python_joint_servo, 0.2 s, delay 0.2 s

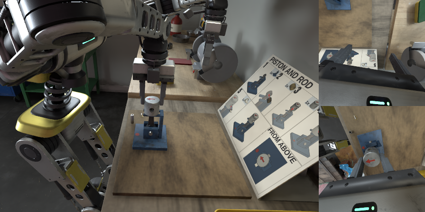R joints 123 27 -109 118 -65 74 -19, 337 -65 163, 0 0 -100, 98 21 0, 46. L joints 109 31 -88 83 -75 104 -126, 479 141 254, 0 0 -100, 0 100 0, 110. Torso joints 405. Base. Camera 446 -571 471, -14 83 -53, 98 21 7
right.servo_j([2.142, 0.472, -1.907, 2.064, -1.143, 1.299, -0.334])
right.gripper.move(0.046)
left.servo_j([1.909, 0.533, -1.531, 1.443, -1.303, 1.813, -2.192])
left.gripper.move(0.110)
torso.move(0.405)
base.move(0.000, 0.000, 0.000)

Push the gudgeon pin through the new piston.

right.servo_j([2.140, 0.471, -1.908, 2.064, -1.145, 1.298, -0.333])
right.gripper.move(0.062)
